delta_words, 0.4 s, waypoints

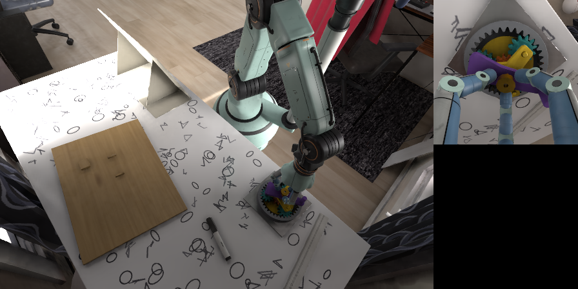R 279 670 325, -1 100 0, 81 0 -58, 29, tips 0 -23 147, 19 11 147, -19 11 147. Base. Camera 753, 7 80 59, 100 -9 0

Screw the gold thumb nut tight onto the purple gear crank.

R right 0 ccw 1 close 9t500506499i496498500m504497500 B500500500
